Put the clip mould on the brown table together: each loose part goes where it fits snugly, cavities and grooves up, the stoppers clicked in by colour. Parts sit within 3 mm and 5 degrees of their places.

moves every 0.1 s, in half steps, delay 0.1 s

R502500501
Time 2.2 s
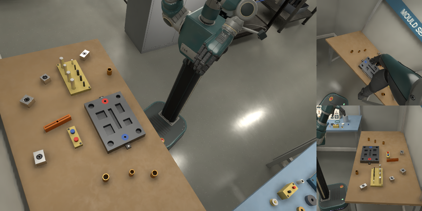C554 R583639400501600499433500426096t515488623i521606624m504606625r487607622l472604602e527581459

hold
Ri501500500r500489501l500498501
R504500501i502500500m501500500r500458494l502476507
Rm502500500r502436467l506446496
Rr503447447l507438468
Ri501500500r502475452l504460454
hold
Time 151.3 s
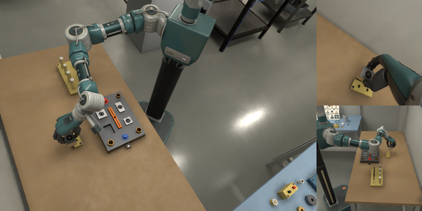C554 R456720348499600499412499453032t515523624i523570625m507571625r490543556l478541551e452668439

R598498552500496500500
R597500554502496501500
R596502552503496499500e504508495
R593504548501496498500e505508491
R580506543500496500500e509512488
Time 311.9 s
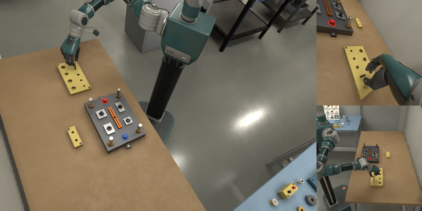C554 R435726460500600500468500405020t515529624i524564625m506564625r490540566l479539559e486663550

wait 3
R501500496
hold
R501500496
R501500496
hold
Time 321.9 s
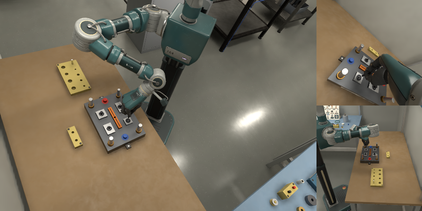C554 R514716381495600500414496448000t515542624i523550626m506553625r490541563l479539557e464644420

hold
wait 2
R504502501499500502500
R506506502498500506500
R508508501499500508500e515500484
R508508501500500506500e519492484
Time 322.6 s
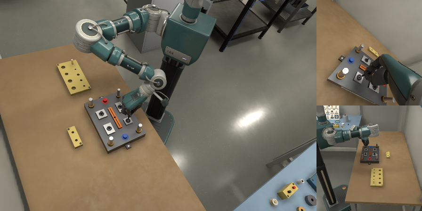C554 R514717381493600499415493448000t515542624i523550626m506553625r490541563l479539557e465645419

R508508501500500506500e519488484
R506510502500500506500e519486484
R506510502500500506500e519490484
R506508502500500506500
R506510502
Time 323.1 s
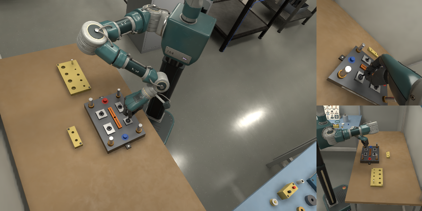C554 R515720381487599499415489448000t515542624i523550626m506553625r490541563l479539557e470642414

R504510501
R502510501
R502508501
R502508501
R501508503
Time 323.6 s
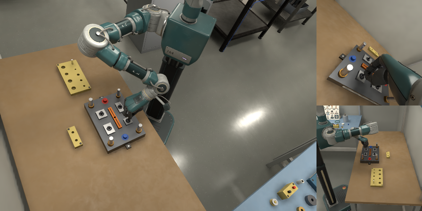C554 R515722381486599499415488448000t515542624i523550626m506553625r490541563l479539557e471644413

R499506502
R499506502
R499508502
R502498501
R502494501
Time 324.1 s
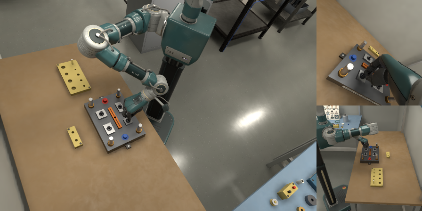C554 R514724382486599499415488448000t515542624i523550626m506553625r490541563l479539557e471645413

hold
hold
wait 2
R501486503
R501474503
R502468501
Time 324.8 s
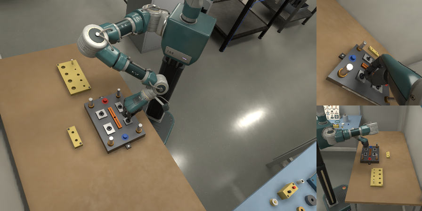C554 R514723382486599499415488448000t515542624i523550626m506553625r490541563l479539557e470644413

R502470501
R502480501
hold
hold
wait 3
R504498501
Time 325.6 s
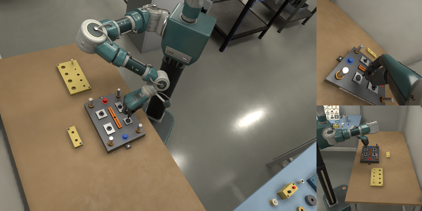C554 R514717382486599499415488448000t515542624i523550626m506553625r490541563l479539557e469641415

hold
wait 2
R504508501499500504500
R504518501498500506500
R504524501
R504522501
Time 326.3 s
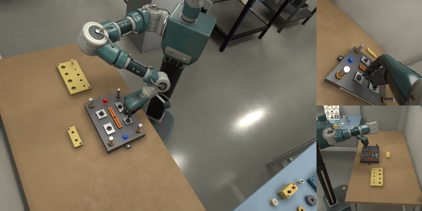C554 R514719382484599498416485448000t515542624i523550626m506553625r490541563l479539557e471642413

R504518501
R504514501e503506497
R502508501e505502498
R502504501e503498499
hold
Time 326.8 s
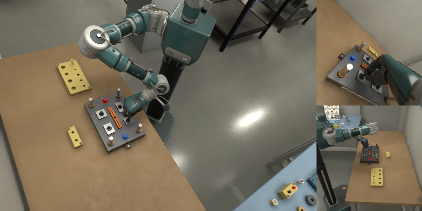C554 R514723382484599498416485448000t515542624i523550626m506553625r490541563l479539557e472645412

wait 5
R504500501
R504502501
hold
R504502501
hold
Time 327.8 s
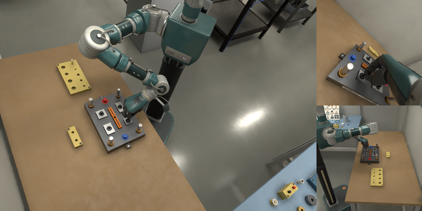C554 R515724382484599498416485448000t515542624i523550626m506553625r490541563l479539557e472645412

R502502501
hold
R499502502
hold
R502502501
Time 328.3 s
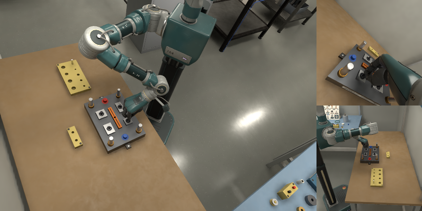C554 R514724382484599498416485448000t515542624i523550626m506553625r490541563l479539557e472645412

R504502501
R504502501
hold
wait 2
R502502501
R504504501
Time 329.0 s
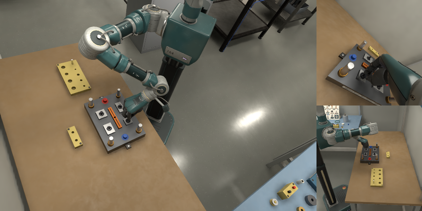C554 R514725382484599498416485448000t515542624i523550626m506553625r490541563l479539557e472646412

R504506501
R504508501
R502508501
R502508501
R502508501
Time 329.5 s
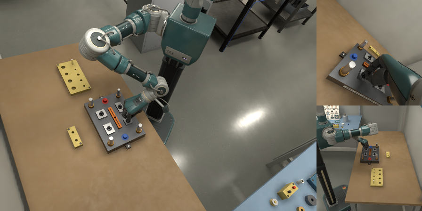C554 R515727382484599498416485448000t515542624i523550626m506553625r490541563l479539557e472647411

R504508501
R502500501
R502496501
hold
hold
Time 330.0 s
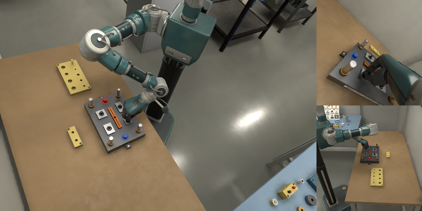C554 R515728382484599498416485448000t515541624i523550626m506552625r490541563l479539557e472648411

hold
hold
hold
R502500501
R502504501
R502506501
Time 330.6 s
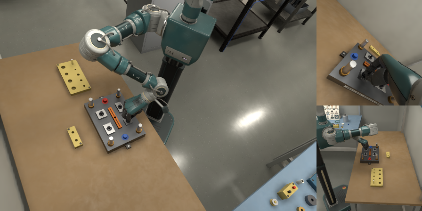C554 R515728382484599498416485448000t515541624i523550626m506552625r490541563l479539557e472648411

R504508501
R502508501
R502506501
hold
R502500501
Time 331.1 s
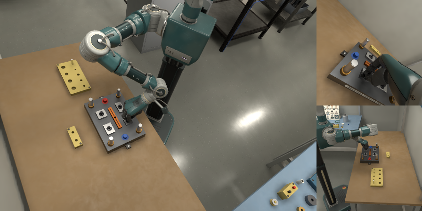C554 R515729382484599498416485448000t514542624i523550626m506552625r490541563l479539557e472649411

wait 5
Rt501501500
R501500503t501497500i501504500m501504500r500500501
Rt501490500i501511500m501510500r500500502l500500502
Rt500487500i500510499m500513500
Rt500487501i500514501m500512501r500500502
R504500501t500489501i500510500
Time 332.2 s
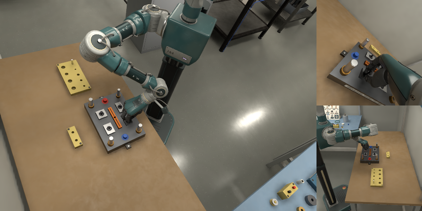C554 R514729382484599498416485448008t515536623i524558625m507560625r490541564l479539559e472649411

Rt500495500i500505500m500502500
Rt500499500i500501500
R502496501t500501500m500499500
R502492501
R502484501t500501500
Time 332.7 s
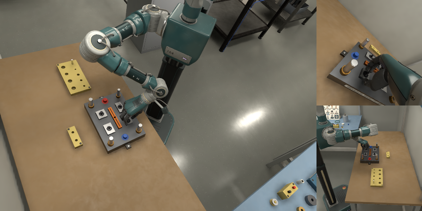C554 R515729382484599498416485448024t515527624i524566625m506566625r490541566l478539559e472649411

R504474501
R497462503t500503500i500498500m500498500
R479452505t500502500
R457450507501502498500t500499500i500499500m500499500
R431456512t500501500i500499500m500499500e435458574
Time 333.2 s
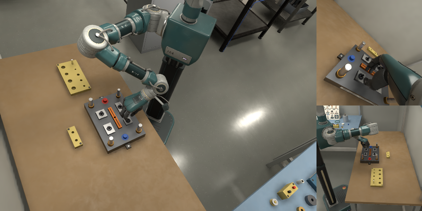C554 R511720382484599498416485448019t515529624i524564625m506564625r490541566l479539559e467642417

R411466520500500496500t500502500i500499500m500499500r500500499l500500499e429462597
R401476524t500502500r500500501l500500501e428474612
R401482531499500497500e432488622
R401488535501500496500e442498630
R403492540501500496500e450506637
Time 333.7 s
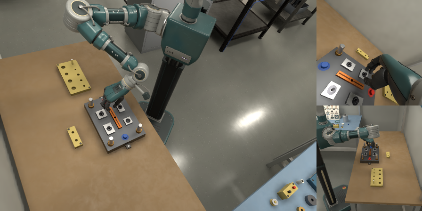C554 R489713387487599498415488449017t515531624i524563625m506563625r490541566l478539560e452636439

R406496545499500497500e457532646
R410496551499500497500e466550656
R413498561499500497500e484556661
R415498566499500497500e503552655
R421500573e521550653
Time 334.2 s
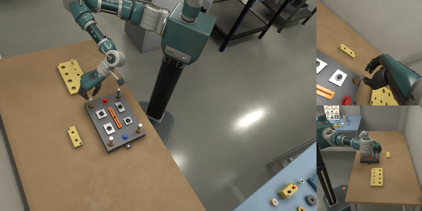C554 R464712400491600499415492449017t515531624i524563625m506563625r490541566l478539560e442645478

R428498577501500498500
R434498582500500496500
R441498589
R447500593501502498500e572554626
R453502595501500498500
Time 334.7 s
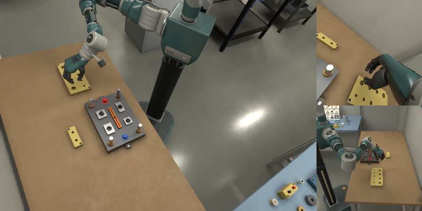C554 R444712421494600499414494449017t515531624i524563625m506563625r490541566l478539560e451657516

R459504598499500497500
R465506602501500498500
R471510604501500496500e596520584
R476516602e597518571
R482524598500500496500e591508558
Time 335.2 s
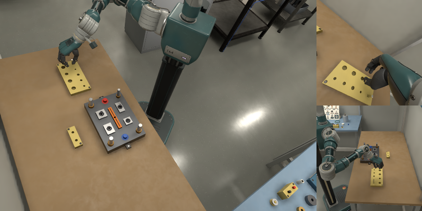C554 R433714448497600500414497449017t515531624i524563625m506563625r490541566l478539560e474666542

R486532587e579502545
R492542566501502498500
R497544542
R498536516
R499526502e496490500
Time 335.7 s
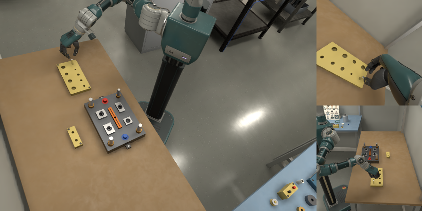C554 R430723468500600500414499449017t515531624i524563625m506563625r490541566l478539560e492668553

hold
R503504499
hold
hold
hold
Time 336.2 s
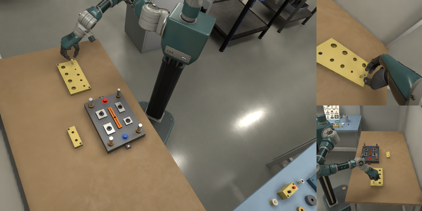C554 R430727469499600500414499449017t515531624i524563625m506563625r490541566l478539560e492667553

hold
hold
R500498496
R500498494
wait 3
Ri500501500
Rt500493502i500509502m500496497
Rt500483503i498520503m499484482
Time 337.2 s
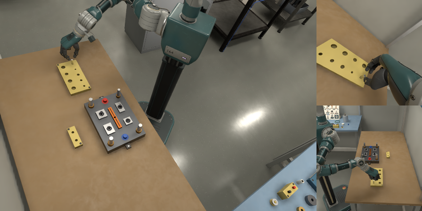C554 R430726468499600500414499449017t515530624i524563625m506563625r490541566l478539560e492667553

Rt500469501i496530501m499480464
Rt501468499i493532497m499488458
Rt500475497i495521497m500495470
Ri495512496m501499486
Rt500493498i498505498m501499494
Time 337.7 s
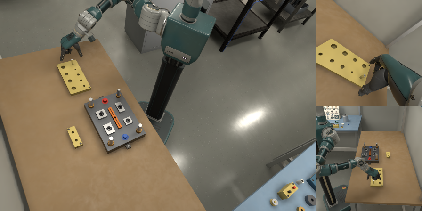C554 R430726468499600500414499449065t515493625i517602625m505543579r490541566l478539560e492667553

Rm501501496
Rt500497499
hold
R501502498t500503501i499496501
R501504498500498500500t500509501i499490500
R503504499t500515501i500489500
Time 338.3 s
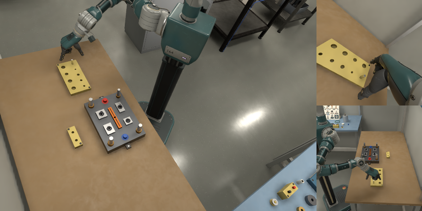C554 R430727468499600500414499449069t515488623i516602625m506544574r490541566l478539560e492667553

R503504499t500513500i500492499
R503506499t500511500i500492500
R501506498501498498500t500512500i500488500
R503506499t500514500i500488500
R502506501t500512500i500489500
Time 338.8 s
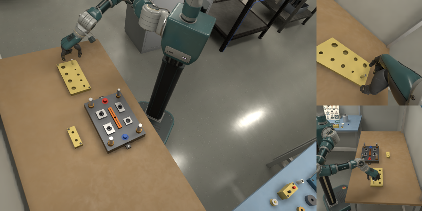C554 R430728468500600500415500448042t515507624i515585626m506544574r490541566l478539560e491666553

R502508501t500510500i500488500
R501510498t500509500i500488500
R501514496t500508500i500489500e491492496
R501514496t500510500i500494500e490486498
R503514499t500503500i500494500e493484502
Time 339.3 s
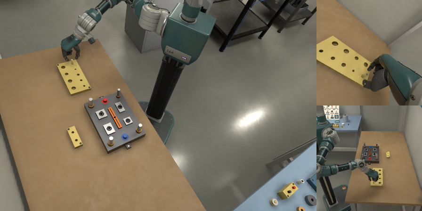C554 R430731469500600500415500448017t515523624i515567626m506544574r490541566l478539560e491666552

R503510499t500504500i501494500
Rt500504500i501494500
R501502498i501494500
Rt499505500i500494500
Rt499505500i500494500
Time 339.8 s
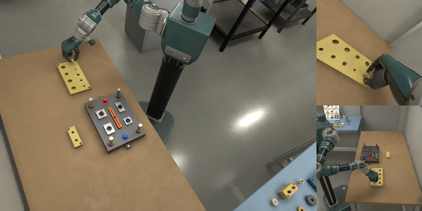C554 R430733469500600500415500448005t515531625i516558626m506544574r490541566l478539560e490664552

Rt500505500i501494500
Rt500506500
Rt501505499i501493498r500500499l501500499
Rt501510496i501490496m500500497r500500497l501500497
Rt502514494i502486494
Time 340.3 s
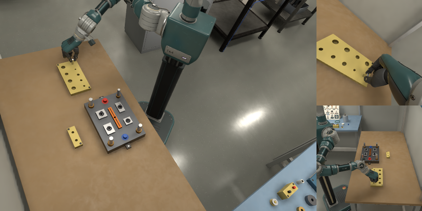C554 R430733469500600500415500448000t515534625i517553626m506544574r490541566l478539560e490664552

Ri502487495m500500497r500500497
Rt502515495i502489496m500500497r500500497l501500497
R504494500m500500497
R504486500m500500497r500500497
R504472500m500500497r500500497l500500498
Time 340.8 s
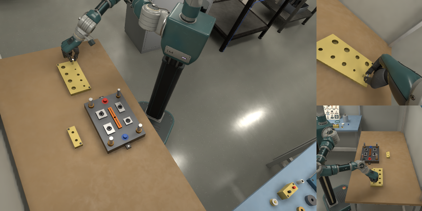C554 R429733469500600500415500448000t515533625i517551625m506544570r490540562l479539556e490664552

R503462499
R502452494m500500497r500501497l500500498
R502442490502500501500e496482500
R505432470504500500500m500500497l500501498e476484491
R508426445504500500500e452492475
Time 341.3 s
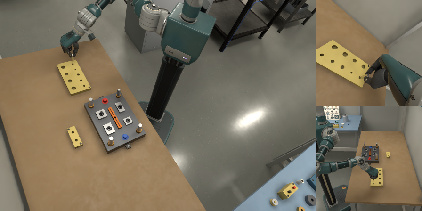C554 R430722468500600500415500448000t515533624i517550625m506544565r490541558l479539553e490660553

R511434421506500500500i501491496m500501498r499501499
R517446406507502498500
R523462395507502498500l500501499
R529474391506502500500r500501499
R537482392506500500500
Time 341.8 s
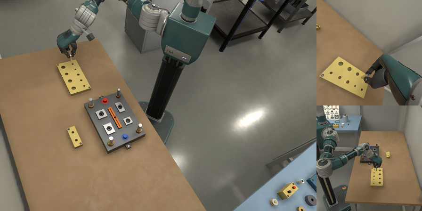C554 R433707448501600505414503449000t514533624i517550625m506545563r490542557l478541551e470657540

R544490395506500500500
R549494399506502500500
R555498401506502500500
R564498405507502498500
R571498409507500498500
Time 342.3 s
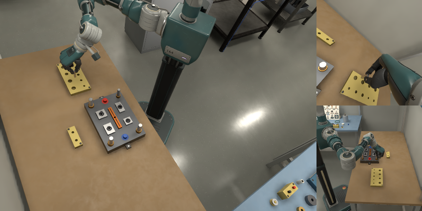C554 R444704420501599511414506450000t514533624i517550625m506545563r490543556l478541551e448653509

R577498416506500500500e473484370
R581500422506502500500e483482370
R587502428506502500500e493484371
R590504434504500500500e508494372
R594510439504500500500e517496376
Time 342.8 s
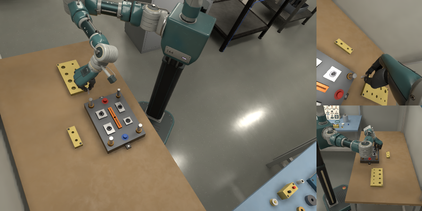C554 R464704398501599517413510452000t514533624i517550625m506545563r490543556l478541551e442649473

R596516445507502498500e528500376
R596526451507502498500t504516495i502492496e533506384
R591536458504502500500e537516398
R573546470503500499500
R549554482504500500500
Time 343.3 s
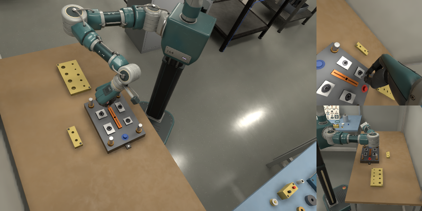C554 R489710384502598522412512453000t515533625i517550625m506545563r490543556l478541551e449649441

R524546492
R511534498
R504518501
hold
hold
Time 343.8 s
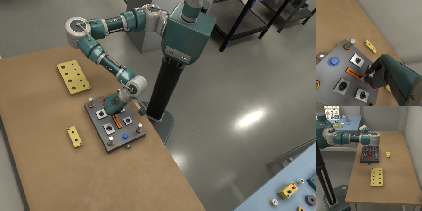C554 R495721381502597524412514454000t515533625i518550625m506545563r490543556l478541551e453655433

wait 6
R503500503
R505500504
hold
R504498501
hold
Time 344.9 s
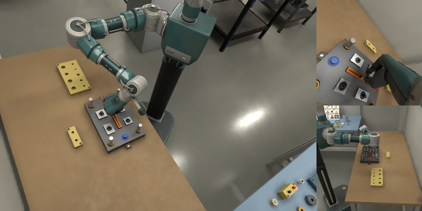C554 R496721382503597524412514454000t515533625i518550625m506545563r490543556l478541551e453655433

Rt504516495i500492497
R502500501503504499500
R502502501506506496500
R503504499506506496500
R502506501
R502506501
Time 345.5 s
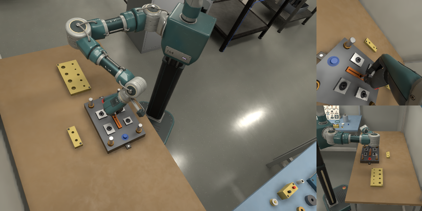C554 R496721382506596527411517457000t516533625i517550625m506545563r490543556l478541551e454656433

R502506501
R502504501
R504506501
R504498501
hold
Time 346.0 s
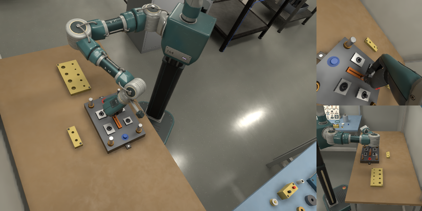C554 R495723381506596527411517457000t516533625i517550625m506545563r490543556l478541551e454657433

hold
hold
hold
hold
R502500501
R501500498
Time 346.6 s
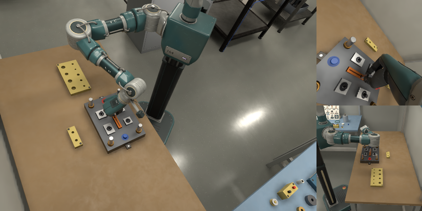C554 R496722382506596527411517457000t516533625i517550625m506545563r490543556l478541551e454657433

R500500496
R500498496497500501500
R500498500495500502500
R502498505489500502500
R505498510484500502500
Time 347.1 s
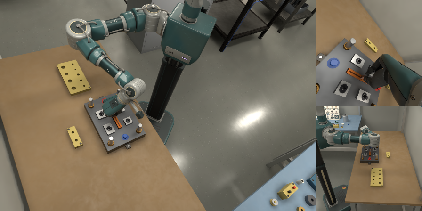C554 R495722381505597525411516457000t516533625i517551625m506545563r490543556l478541551e454657433

R505500515480500501500
R505500515478500500500
R503502514478500502500
R504506512481500504500
R505508508487500501500t502517495i501493497
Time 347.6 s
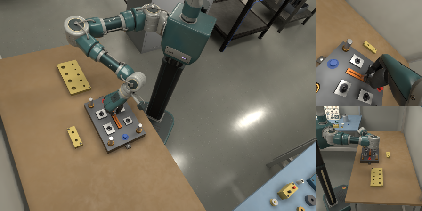C554 R495722383504600508411507455000t516533625i517551625m506545563r490543556l478541551e451658439

R504510506492500499500
R503510503
R503510503499500502500
R504510501
R504512501
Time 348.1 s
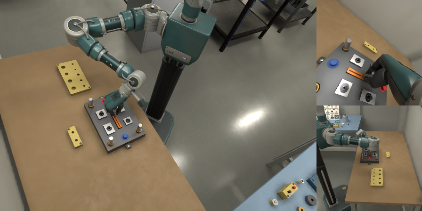C554 R495725384503600501411503455000t516533625i517551625m506545563r490543556l478541551e450660441

R502512501
R502512501
R502510501
R504510501
R504510501
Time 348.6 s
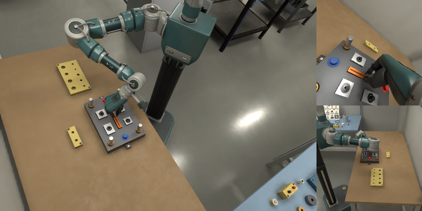C554 R495728384503600501411503455000t516533625i517551625m506545563r490543556l478541551e450662440

hold
R502502501
Re497492501
hold
hold
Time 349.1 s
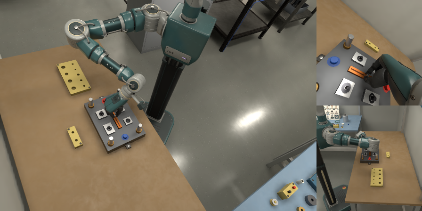C554 R495730384503600501411503455000t516533625i517551625m506545563r490543556l478541551e450662440

Rt501512496i501494498
Rt500503499i500498500
Rt500499500i500501500
Rt500499500i500502501
Rt500499500
